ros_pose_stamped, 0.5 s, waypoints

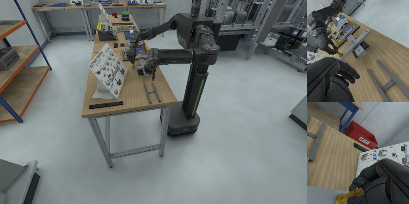R 546 8 1022, 2 3 -100, 51 86 4, 3, tips 13 30 105, 21 49 105, 5 44 105, -9 36 47, -19 35 43. L 469 357 1091, 0 0 -100, 1 100 0, 64, tips 12 -1 105, 17 -77 105, 4 -77 105, -11 -78 102, -23 -79 90. Base. Camera 663 1138 1595, -19 -71 -67, -97 24 2
right_pose: {position: {x: 0.5459, y: 0.0081, z: 1.0217}, orientation: {x: 0.263, y: 0.965, z: 0.018, w: 0.006}}
right_gripper: {position: 0.0032}
right_thumb: {thumb_x: 0.0131, thumb_y: 0.0305, thumb_z: 0.1045}
right_index: {index_x: 0.0207, index_y: 0.0488, index_z: 0.1051}
right_middle: {middle_x: 0.0051, middle_y: 0.0437, middle_z: 0.1049}
right_ring: {ring_x: -0.0089, ring_y: 0.0358, ring_z: 0.0474}
right_little: {little_x: -0.0185, little_y: 0.0353, little_z: 0.0431}
left_pose: {position: {x: 0.4685, y: 0.3567, z: 1.0913}, orientation: {x: 0.005, y: 1.000, z: 0.001, w: 0.002}}
left_gripper: {position: 0.0641}
left_thumb: {thumb_x: 0.0125, thumb_y: -0.0006, thumb_z: 0.1046}
left_index: {index_x: 0.0171, index_y: -0.0775, index_z: 0.1052}
left_middle: {middle_x: 0.0039, middle_y: -0.0770, middle_z: 0.1055}
left_ring: {ring_x: -0.0109, ring_y: -0.0777, ring_z: 0.1020}
left_little: {little_x: -0.0233, little_y: -0.0791, little_z: 0.0902}
base: {forward: 0.0000, left: 0.0000, turn_left: 0.000}

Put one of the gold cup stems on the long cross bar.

right_pose: {position: {x: 0.5459, y: 0.0081, z: 1.0219}, orientation: {x: 0.263, y: 0.965, z: 0.018, w: 0.006}}
right_gripper: {position: 0.0089}
right_thumb: {thumb_x: 0.0136, thumb_y: 0.0270, thumb_z: 0.1039}
right_index: {index_x: 0.0212, index_y: 0.0520, index_z: 0.1047}
right_middle: {middle_x: 0.0051, middle_y: 0.0467, middle_z: 0.1049}
right_ring: {ring_x: -0.0091, ring_y: 0.0360, ring_z: 0.0473}
right_little: {little_x: -0.0183, little_y: 0.0353, little_z: 0.0430}
left_pose: {position: {x: 0.4685, y: 0.3566, z: 1.0914}, orientation: {x: 0.005, y: 1.000, z: 0.000, w: 0.002}}
left_thumb: {thumb_x: 0.0126, thumb_y: -0.0006, thumb_z: 0.1046}
left_index: {index_x: 0.0171, index_y: -0.0777, index_z: 0.1052}
left_middle: {middle_x: 0.0039, middle_y: -0.0771, middle_z: 0.1055}
left_ring: {ring_x: -0.0109, ring_y: -0.0778, ring_z: 0.1020}
left_little: {little_x: -0.0235, little_y: -0.0785, little_z: 0.0908}
